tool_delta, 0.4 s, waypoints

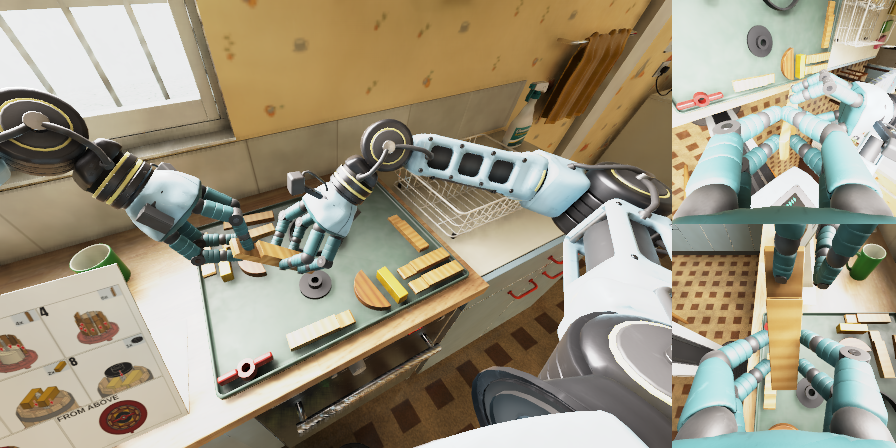R -73 340 267, -64 71 -31, -45 0 89, 25, tips 19 -20 130, 19 21 130, -19 21 130, -19 -21 130. L -141 291 254, 62 78 9, 71 -61 35, 0, tips 19 3 129, 19 -8 129, -19 -9 131, -19 12 131. Base. Head -26 45. Camera 1493, 0 71 71, 100 0 0

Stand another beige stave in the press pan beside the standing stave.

R500500497500500500512t500491501i500508500m500508500r500491500 L500500500t500482488i500530479m500534476r500464476 E500500
